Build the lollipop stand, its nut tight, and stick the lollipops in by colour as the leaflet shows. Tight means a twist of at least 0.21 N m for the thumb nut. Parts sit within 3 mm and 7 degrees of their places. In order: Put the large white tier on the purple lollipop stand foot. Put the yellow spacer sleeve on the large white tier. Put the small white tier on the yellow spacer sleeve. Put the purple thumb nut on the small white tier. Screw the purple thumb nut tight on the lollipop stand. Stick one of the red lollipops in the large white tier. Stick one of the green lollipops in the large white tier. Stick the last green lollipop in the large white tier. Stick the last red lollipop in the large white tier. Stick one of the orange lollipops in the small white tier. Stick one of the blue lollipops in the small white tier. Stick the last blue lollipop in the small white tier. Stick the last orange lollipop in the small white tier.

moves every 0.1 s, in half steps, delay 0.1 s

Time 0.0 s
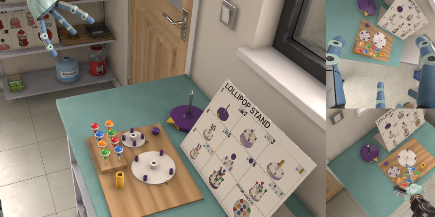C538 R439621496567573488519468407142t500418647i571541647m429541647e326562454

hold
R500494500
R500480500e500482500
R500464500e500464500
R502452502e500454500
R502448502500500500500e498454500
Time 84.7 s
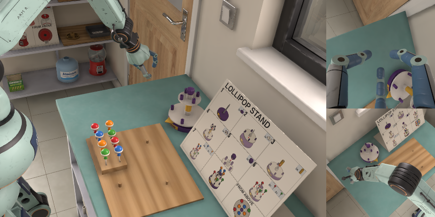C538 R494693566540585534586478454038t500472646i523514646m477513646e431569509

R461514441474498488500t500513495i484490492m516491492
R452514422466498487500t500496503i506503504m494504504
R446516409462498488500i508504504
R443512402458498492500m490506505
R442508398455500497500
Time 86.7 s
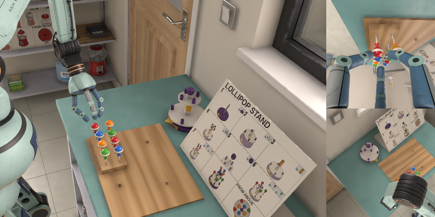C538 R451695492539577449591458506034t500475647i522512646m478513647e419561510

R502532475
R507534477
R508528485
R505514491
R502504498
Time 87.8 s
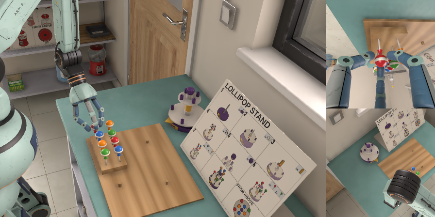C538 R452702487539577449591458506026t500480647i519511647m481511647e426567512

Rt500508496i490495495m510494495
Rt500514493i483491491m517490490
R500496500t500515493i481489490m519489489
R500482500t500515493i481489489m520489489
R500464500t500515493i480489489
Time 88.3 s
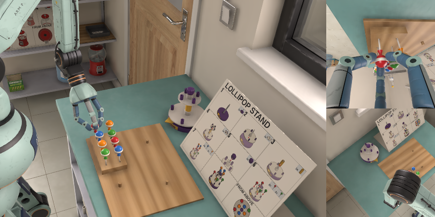C538 R452701487539577449591458506021t500482646i517509645m483509646e425565511

R500442500t500510495i486493493m514492493
R502422502
R518408509t500511495i485492493m515492492
R538404523500498500500t500513494i483491491m517491491
R565424541500496500500t500515493i481490489m519490489
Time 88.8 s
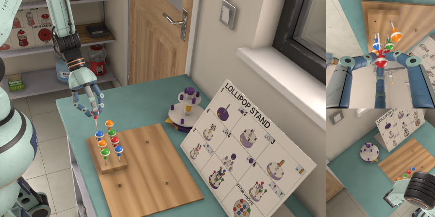C538 R455681489539577450591458506022t500482646i517509646m483509646e411549495

R590450557498496500500i480489489m520489489
R605472565498496500500
R607486567498496500500t500513494i482490490m518490490
R607492567500496500500t500514493i480490489m520489489
R608494569500494500500
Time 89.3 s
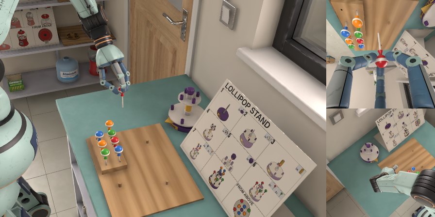C538 R480671504540577451591460510021t500483646i517509645m483509646e419554498

R607492567500494500500m519489489
R608492569502494500500m519490489
R607494567502494498500
R607494567500494498500
R607494567500494500500
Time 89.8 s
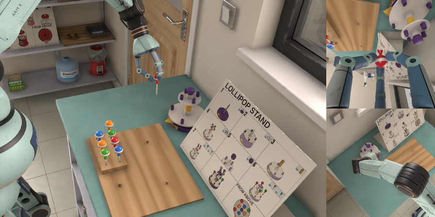C538 R509669523541578453591461513021t500483646i517509645m483509646e433569507

R607496567500494500500
R607504565502494498500
R598520562502494498500
R576548547
R549572529500496498500
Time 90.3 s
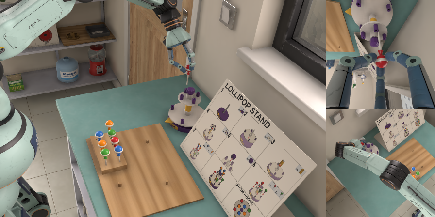C538 R537671540541579455591462517021t500483645i517509645m483509646e448597517

R524574514
R507566505
R500552500
R500536500
R500520500
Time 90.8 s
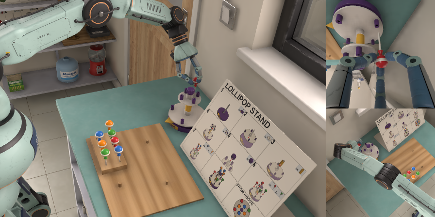C538 R541687543542579455591462518021t500483645i517509645m483509646e451610519

hold
R500500500
hold
Rt500513494i480491489m520491489
R498504498497500496500
R494510499495500495500
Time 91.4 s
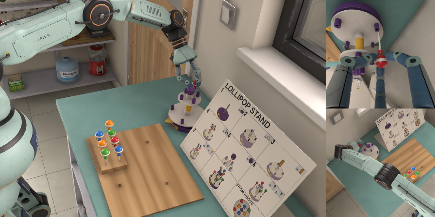C538 R541689542543578455590461518021t500483645i517509645m483509646e451610519

R494510499495500493500
R496508501
R498508500
R500508500
R500508500
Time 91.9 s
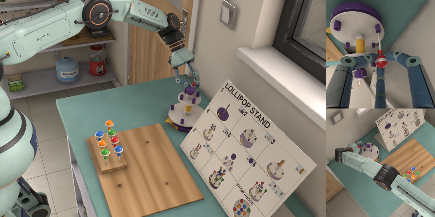C538 R540692542546575453589458519021t500483645i517509645m483509646e450610520

R500508500
R500508500
R500510500
R500512500
R500510502
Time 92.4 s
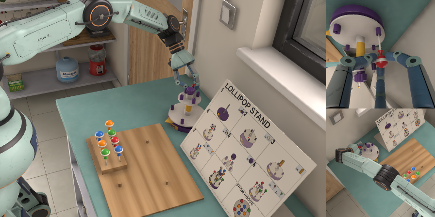C538 R540694542546576453589458519021t500483645i517510645m483509646e451612520

R500510502
R500510500
R500508500
R500504500
R500504500t500512494i480492489m520492489
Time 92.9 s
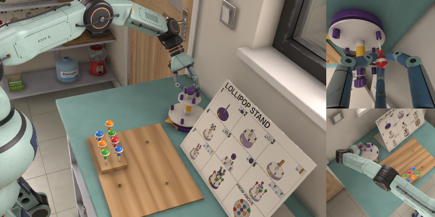C538 R540696542546575453589458519021t500484645i517510645m483510646e451613521

hold
hold
Rt500506498i489495496m510495496
Rt500499500i500499500m500499500
Rt500498500i502501500m499501500
Rt500496500i504502500m497502500
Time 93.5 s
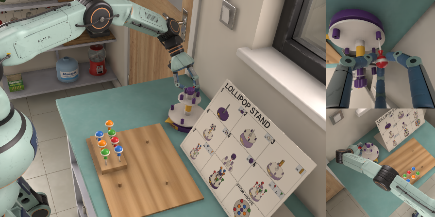C538 R540696542546575453589458519024t500482645i518511646m481511646e451614521

Rt500496500
hold
Rt500497501
Rt500497501
R498494502t500497501m499500500
R493486505
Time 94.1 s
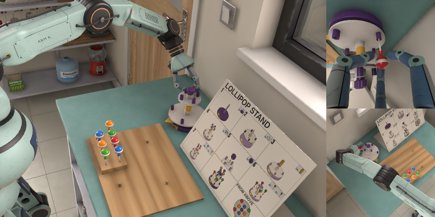C538 R540696543546576453589458519032t500476646i521512646m479512646e451613521

R489478510
R486470514t500499500m499501500
R477468508498498502500
R463472494495494505500
R443480474491488507500
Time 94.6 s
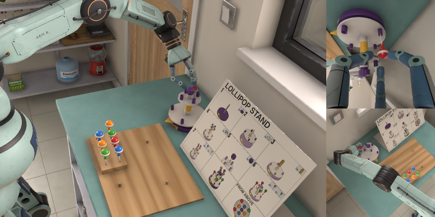C538 R535689544546575453589460522034t500475647i521512646m478513646e447604521

R424492451484478515500
R415498434479470521500
R412502426474466526500
R414504430472464529500
R417506434472462529500
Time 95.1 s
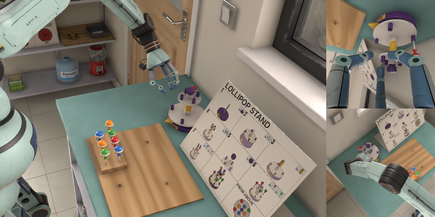C538 R512688528546574451583484553034t500475647i521512646m478513646e438581515

R421504435472462529500
R424504437470462529500
R424506439470462527500
R424506439472462527500
R422504437470462529500
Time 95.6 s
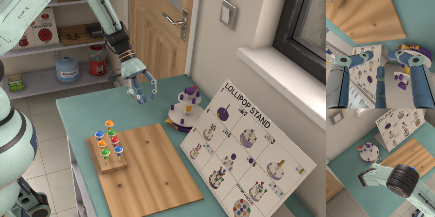C538 R490689510546573449557520580034t500475647i521512646m478513646e431569510

R419504433470462529500
R419506431474464526500
R419506433477468522500
R428508438481476519500
R443510446484482515500
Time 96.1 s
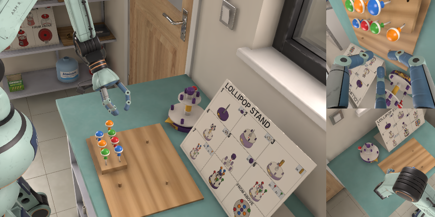C538 R469691492547571447522548585034t500475647i521512646m478513646e425562507

R465516459489488510500
R488522472
R500520484498500502500
hold
R500502498
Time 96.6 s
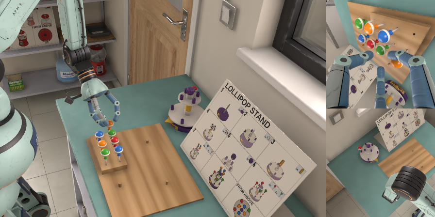C538 R464695486546571447515553583034t500475647i521512646m478513646e427564508

hold
R500500500
R503504495
R504512485
R507522479
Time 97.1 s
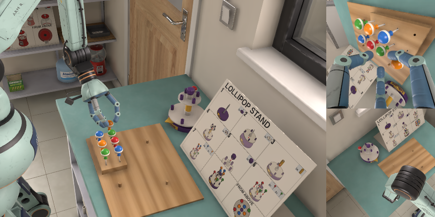C538 R465696484546571446515553583034t500475647i521512646m478513646e429565507

R511526480
R510524484
R508518489
R505512493
hold
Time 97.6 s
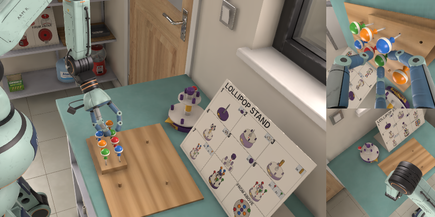C538 R467702480546571446515553583034t500475647i521512646m478513646e434571508

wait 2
Rt500505500i497498500m504498500
hold
Rt500505500m504498500
Rt500503500i497498500m504498500
Rt500503499i497498499m504497498
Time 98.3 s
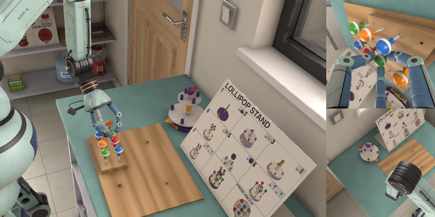C538 R467702480546571447515553583026t500480647i519511646m481511647e435571508

Rt500507496i492495496m509494495
Rt500508496i491495496m510494495
Rt500509496i490494495m511493494
R500490500t500510496i488494494m513491493
R500472500
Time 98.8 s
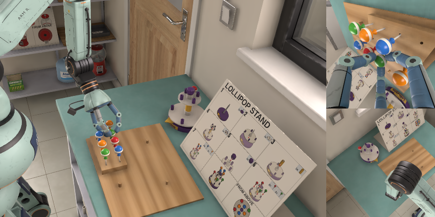C538 R467702480546571446515553583022t500481646i516509645m483511646e434570507

R513456506500494500500
R535448517500486500500
R555454526500472498500t500511495i487494493m513491493
R566470532498456498500t500510495i488494494m512491493
R570482534498446498500t500511495i487493494m514491493
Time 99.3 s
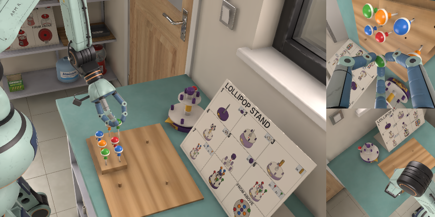C538 R476690484554570454501553584022t500482646i516509645m483510646e429561499

R565490531500444498500t500512494i485492492m516490491
R561494527500444498500t500514494i483491491m518488490
R559494525500442498500t500515493i482491490m519488489
R555494526500442498500
R554494524500442498500
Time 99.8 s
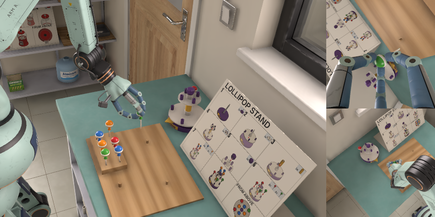C538 R494688493571569487460555573021t500482646i516509645m483510645e433559490

R556496524500442500500
R557496526502444500500
R559494525502442498500
R560494525500442498500
R565496529500442500500
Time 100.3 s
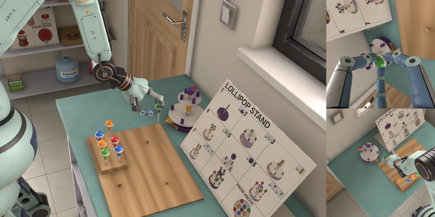C538 R510686501569568525429556542021t500482646i516509645m483510645e439561478

R572496532500444500500
R571500530500450500500
R565506527500460500500
R547514519500476500500
R526522510500490500500
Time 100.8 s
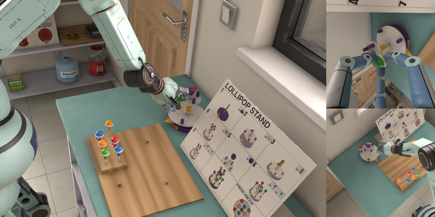C538 R528686510552569551418557507021t500482646i516508645m483511646e449570473

R509520505t500512494i485494492m515488491
Rt500509496i488496495m512490493
R500502502
hold
hold
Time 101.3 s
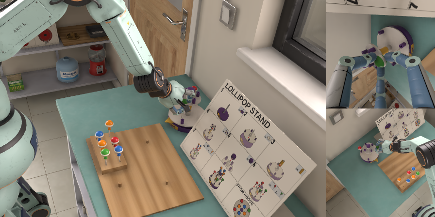C538 R530689511551569552418557505021t500482646i515509645m482510646e451573473

R502504498498500498500
R504508497496500499500
R504506499
hold
hold
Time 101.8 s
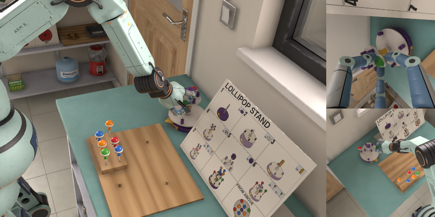C538 R530690511551569551418557504021t500482646i515509645m482510646e452573473

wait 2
R500502502502500500500
R501504504
R500506502
R500506500
R500508500
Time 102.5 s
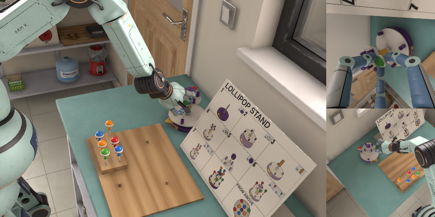C538 R530691511551569552418557504021t500482646i515508645m482510646e452574474

R500510500t500511495i488496494m515490492
R500500500t500514493i486495492m518490490
R500498500500500500500t500515492i485495492m520490489
Rt500515493
Rm519488489
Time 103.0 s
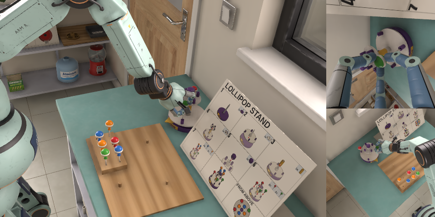C538 R531691511551568552418558505021t500482645i515508645m482510646e452574473

hold
hold
R500498500t500512495i487495494m517489491
Rt500509496i490497496m514491493
R500498500i490497495
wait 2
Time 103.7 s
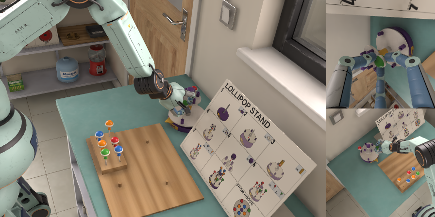C538 R530691511551568552418558505021t500482646i515509645m482510646e452574473

hold
R498498502496500503500
R498498502493500505500
R500498500493500505500
R502502500
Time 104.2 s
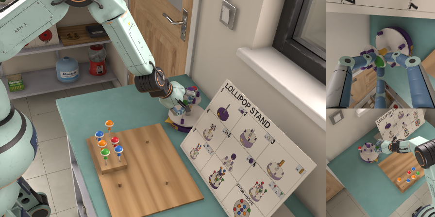C538 R530690511550571549417556503021t500482646i515509645m482510646e451573474

R500506500498500500500
R500508500
R500508500
R500510500
R498510500
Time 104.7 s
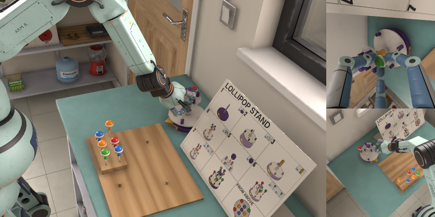C538 R530692511549572548417555502021t500482646i515509645m482510646e452574475

R498510500
R500510500
R500510500
R500510500
R500510500
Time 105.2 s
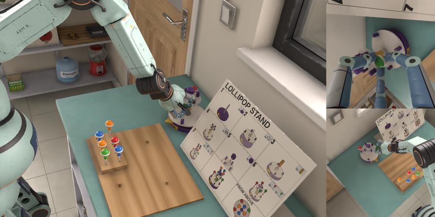C538 R530695511549572548417555502021t500482646i515509645m482510646e454576475

R500508500t499509496m515490492
R500500500t499511495i488496495m516490491
Rt499513494i487496494m518489490
Rt499512494i487495494
Rt499512494
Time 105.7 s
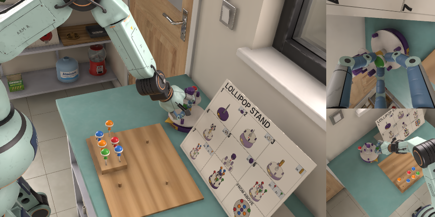C538 R531695511549572548417555502021t500482645i515509645m482510646e454576475

Rt499512495
hold
Rt499511495i488496494m516489491
Rt500505498i494498498m508495497
R498500498t500499500i501500500m499500500
Rt500497500i502501500m498501500
R500500500t500497500i503502500m497502500
hold
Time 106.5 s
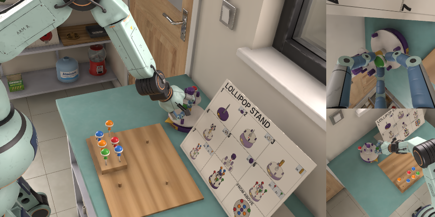C538 R530695511549572548417555502027t500479646i517510645m480512646e454576475

Rt500498500m499501500
Rt500498500i502502501
Rt500497500i503502501
R497494496m499500500
R493486493t500498501
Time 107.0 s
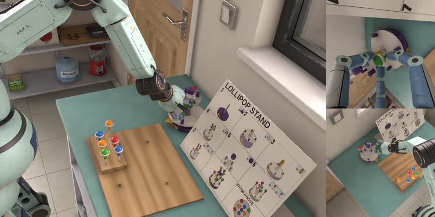C538 R530695511549572548417555502033t500475646i521512646m479512646e453576475

R488476488
R485470484
R476470477500500502500
R467474469
R451482455501502506500
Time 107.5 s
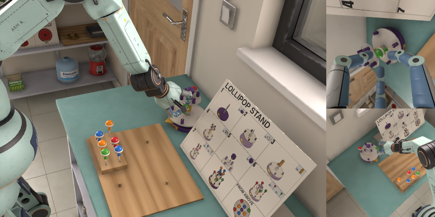C538 R524688505549572548416555502034t500474647i521512646m478512646e448568471

R436492441500502510500
R424500429500504514500
R417504422501504518500
R413504420501504520500
R413504420499506522500
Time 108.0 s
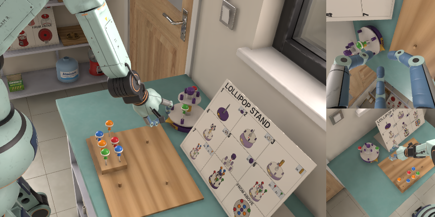C538 R503687486541578547410544506034t500474647i521512646m478512646e439560461

R413504420499506522500
R413506420501506522500
R413506420501506522500
R415506422499504522500
R422506427499504518500
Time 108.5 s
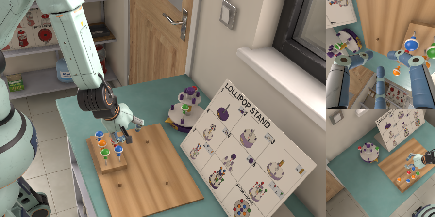C538 R479688465528584546404526512034t500474647i521512646m478512646e431555449

R429506434498504516500
R439510447500502512500
R451514455499502508500
R468518475499500506500
R487524494499500504500
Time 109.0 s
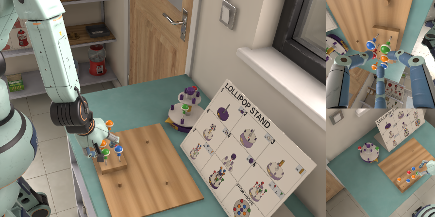C538 R464691452522586546402517514034t500474647i521512646m478512646e428555440

R498520502
hold
hold
R503518508
R508536515
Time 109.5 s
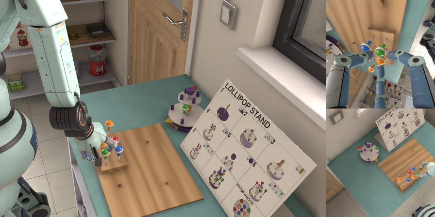C538 R464695453521587545402516514034t500474647i521512646m478512646e431557439

R511538517
R506530513
R501518506
hold
hold
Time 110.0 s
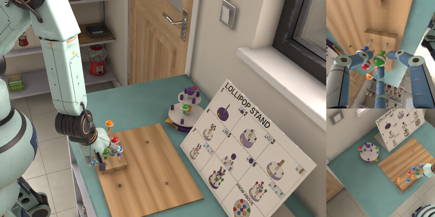C538 R465702455521587545402516514034t500474647i521512646m478512646e437562439

hold
Rt500506500i497498501m504498501
hold
Rt500506500i496498500m504498500
Rt500503499i496498499m504498499
Rt500508496i490494495m511494494
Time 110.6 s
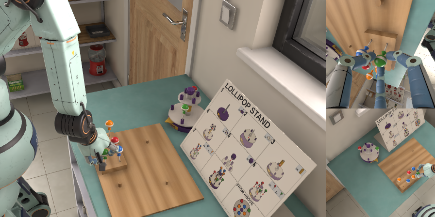C538 R465702455521587545402516514025t500480647i518510647m481511647e437562439

Rt500508496i490494495m511493494
R500490500t500508496m511493494
R500474500t500509496i489494494m512492494
R500454502t500510496i488494494m513492494
R500432502
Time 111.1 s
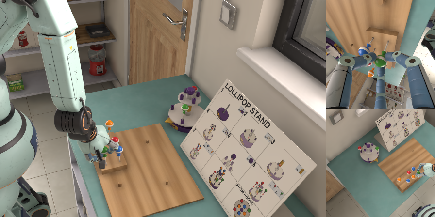C538 R465696455521587545402516514021t500482646i516509645m483510646e433558441

R509416507500502500500i488493494m513491493
R523404517502504500500t500510495m514490492
R546414535502506502500t500511495i486492493m516490492
R573440556502506502500t500513494i485492492m517489491
R592468571502508502500i484491491m517489490
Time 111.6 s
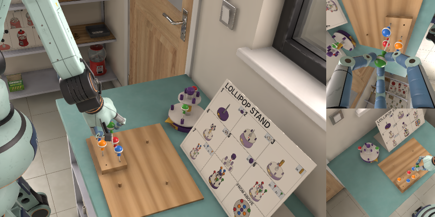C538 R475674463522587545403515518021t500482646i515509645m483510646e418547453

R599486576502508502500i485492492
R597496576502510500500t500512494m516489491
R597498576504510499500
R599500576504510499500
R601500576504510499500
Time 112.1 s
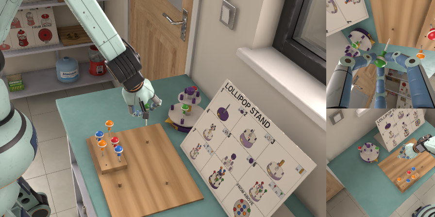C538 R502672483524586544405513527021t500482646i515509645m483510646e429552462

R599500578502512498500
R597500576502512498500
R599498576504510499500
R601500576504510499500
R599502576502510500500
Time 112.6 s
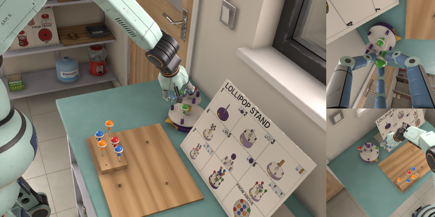C538 R529671504528586543407512535021t500482646i515509645m483510646e443564471

R597506576502508500500
R587522570502508498500
R571544554502506498500
R548558535502506498500
R522564515
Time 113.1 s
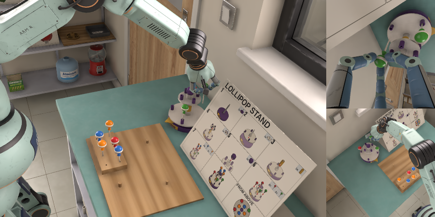C538 R550679521530586541410512541021t500482646i515509645m483510646e457582479

R507556503
R502544500t500510495i489493494m514491492
R500526498t500508497i491494496m512492494
R500512498
Rt500509496
